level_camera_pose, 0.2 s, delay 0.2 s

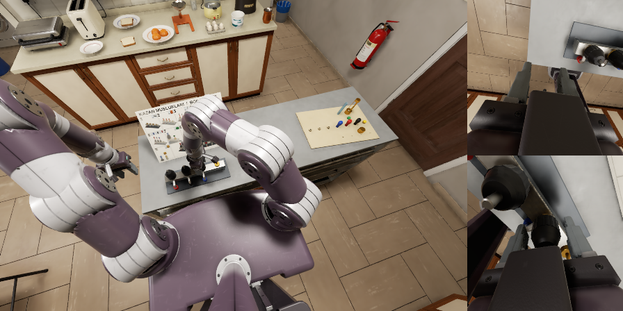R -160 793 351, 0 100 0, 11 0 99, 61. L -430 664 267, 0 100 0, 96 0 28, 44. Base. Camera 1714, 0 89 46, 100 0 0
R460698338500600500511500599061 L393666317500600500596500528044 B500500500

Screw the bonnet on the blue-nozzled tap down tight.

R460698338500600499511501599055
